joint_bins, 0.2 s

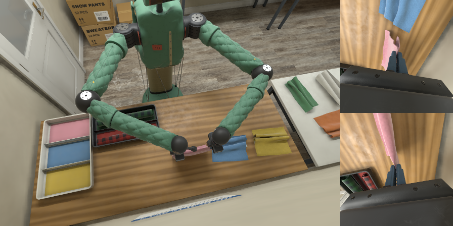R joints 98 28 -102 87 -83 82 -32, 868 -60 223, 0 0 -100, 100 0 0, 4. L joints 88 36 -86 90 88 -92 144, 867 155 223, 0 0 -100, 100 1 0, 4. Torso joints 692. Base. Camera 1080 -156 1272, -42 9 -90, 21 98 1

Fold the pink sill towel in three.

130 124 131 115 131 133 119 10 132 122 131 116 130 123 121 10 128 128 128 128
